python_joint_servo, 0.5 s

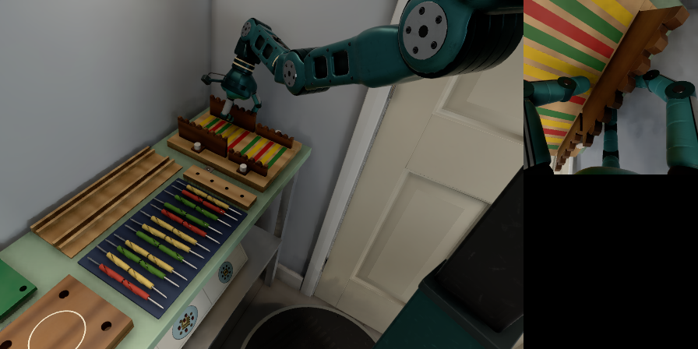R joints 13 50 42 27 -104 55, 626 -89 61, 18 -13 -97, 38 -90 19, 53, tips 0 -35 140, 30 17 153, -30 18 153. Torso joints 666. Base. Camera -108 453 653, 54 -50 -67, -60 -79 10
arm.servo_j([0.228, 0.866, 0.736, 0.477, -1.813, 0.955])
arm.gripper.move(0.053)
arm.move_thumb(0.000, -0.035, 0.140)
arm.move_index(0.030, 0.017, 0.153)
arm.move_middle(-0.030, 0.018, 0.153)
torso.move(0.666)
base.move(0.000, 0.000, 0.000)

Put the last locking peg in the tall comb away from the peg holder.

arm.servo_j([0.224, 0.872, 0.645, 0.470, -1.736, 0.920])
